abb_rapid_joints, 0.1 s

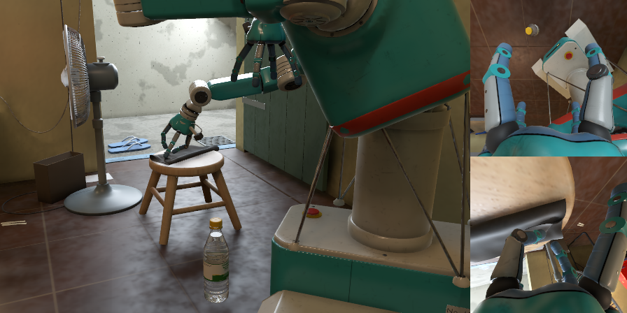R joints 61 47 -38 72 43 -53 15, 696 -323 284, 49 7 -87, 83 28 49, 16, tips 0 -15 123, 96 0 108, 0 14 122, -96 0 108. L joints 115 20 -64 126 -86 101 41, 289 -12 562, 0 0 -100, 0 -100 0, 126, tips 0 73 123, 73 0 123, 0 -73 123, -73 0 123. Torso joints 6. Camera 29 930 670, 32 -91 -28, -94 -33 1
T_ROB_R: MoveAbsJ [61.0,46.7,-37.7,72.3,43.1,-53.0,15.1], vmax, fine, tool0;
T_ROB_R: g_MoveTo 15.9;
T_ROB_R: Set_thumb [0.0,-15.2,122.7];
T_ROB_R: Set_index [96.0,0.0,108.4];
T_ROB_R: Set_middle [0.0,14.1,122.3];
T_ROB_R: Set_ring [-96.3,0.0,108.5];
T_ROB_L: MoveAbsJ [115.5,19.8,-63.6,126.3,-85.6,100.5,41.3], vmax, fine, tool0;
T_ROB_L: g_MoveTo 126.1;
T_ROB_L: Set_thumb [0.0,72.7,123.1];
T_ROB_L: Set_index [72.8,0.0,123.1];
T_ROB_L: Set_middle [0.0,-72.8,123.1];
T_ROB_L: Set_ring [-72.8,0.0,123.1];
Set_torso [6.3];

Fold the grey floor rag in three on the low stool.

T_ROB_R: MoveAbsJ [67.7,46.6,-41.3,64.2,52.7,-62.0,1.4], vmax, fine, tool0;
T_ROB_R: g_MoveTo 3.8;
T_ROB_R: Set_thumb [0.0,-8.2,119.7];
T_ROB_R: Set_index [94.0,0.0,110.4];
T_ROB_R: Set_middle [0.0,4.1,118.3];
T_ROB_R: Set_ring [-94.3,0.0,110.5];
